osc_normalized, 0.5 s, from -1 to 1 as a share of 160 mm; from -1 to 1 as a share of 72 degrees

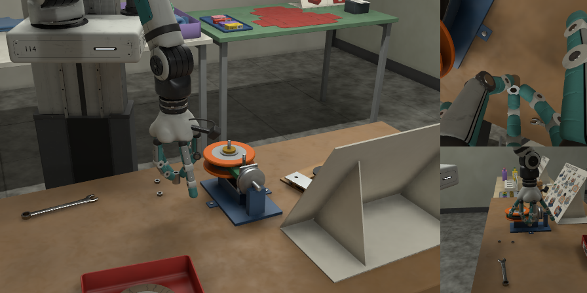R 433 317 100, 0 0 -100, 9 -100 0, 13, tips 0 -12 147, 95 -30 143, 9 12 146, -9 13 148, -97 -31 141. Camera 1439 381 664, -89 3 -45, 3 100 1

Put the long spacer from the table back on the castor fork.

[-0.035, 0.140, 0.434, 0.000, 0.000, 0.000, 1.00, 0.000, 0.022, -0.011, -0.005, -0.003, 0.001, -0.011, -0.007, -0.003, 0.017, -0.021, -0.009, 0.029, 0.006, 0.014]
